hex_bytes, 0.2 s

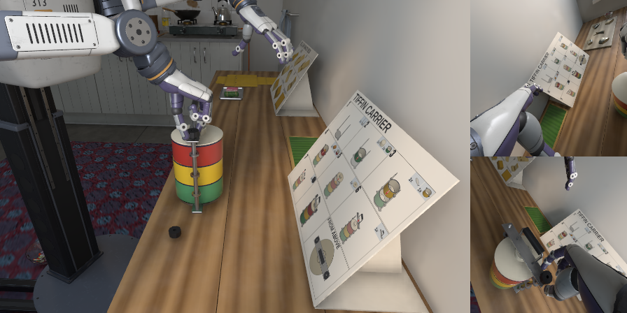R -88 257 604, 0 100 0, 90 0 43, 12, tips 2 27 125, 28 64 125, 6 45 69, -10 42 62, -22 40 56. L 63 160 854, 0 100 0, -75 0 66, 96, tips 15 35 108, 21 -128 108, 4 -128 109, -12 -129 106, -31 -124 85. Base. Camera 473, 0 47 88, 100 -1 0

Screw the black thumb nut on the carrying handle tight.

800800800800800800FFC82D8477F67E17B97EE800800800800800800800800800800800800800800800000800800800800800800800800800800800800800800800800800800
